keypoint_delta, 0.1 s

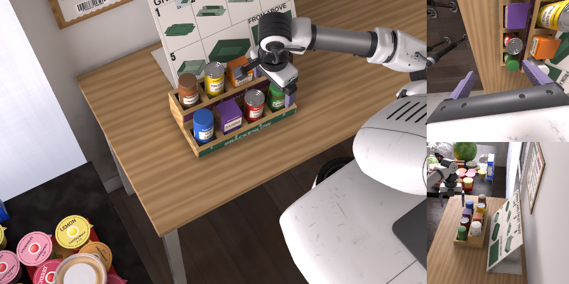R 147 1023 708, 10 99 8, -62 -1 78, 102. Base. Camera 2067, 0 88 48, 100 0 0

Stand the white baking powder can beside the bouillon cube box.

R498501488514500520484500492 B500500500
